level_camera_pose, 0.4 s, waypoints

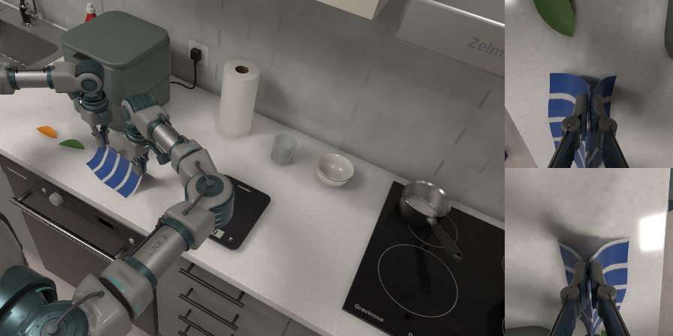R -194 860 799, -6 100 5, -62 0 -78, 3. L -319 866 899, 3 100 -1, 62 -1 78, 2. Base. Camera 931, 10 71 70, 99 -14 0
R452715450494600505438500422003 L420717475503600499562499578002 B500500500

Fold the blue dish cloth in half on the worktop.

R459704454490599497443492418005 L426705476498600493557507582000
